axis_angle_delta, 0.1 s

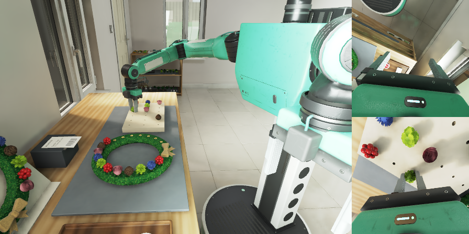R 536 -487 49, 0 0 -100, -49 87 0, 28. L 417 401 253, 0 0 -100, 0 100 0, 110. Base. Camera 677 544 485, -32 -84 -43, -94 35 1

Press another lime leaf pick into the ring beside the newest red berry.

right position: -0.1 -0.1 0.9; gripper: 0.0
left position: 0.0 0.0 0.0
base: 0.0 0.0 0.0
